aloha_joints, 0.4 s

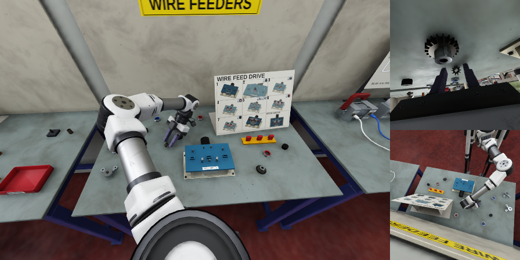R joints -34 102 120 84 79 104 8, 720 95 19, -42 53 -74, -78 -62 0, 38. Torso joints 605. Base. Head -4 47. Camera 250 -5 597, 68 -5 -73, -7 -100 0
[-0.589, 1.779, 2.095, 1.464, 1.384, 1.816, 0.137, 0.35, 0.605, 0.000, 0.000, 0.000, -0.068, 0.814]

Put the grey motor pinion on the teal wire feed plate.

[-0.667, 1.808, 2.042, 1.547, 1.385, 1.739, 0.133, 0.35, 0.605, 0.000, 0.000, 0.000, -0.067, 0.814]
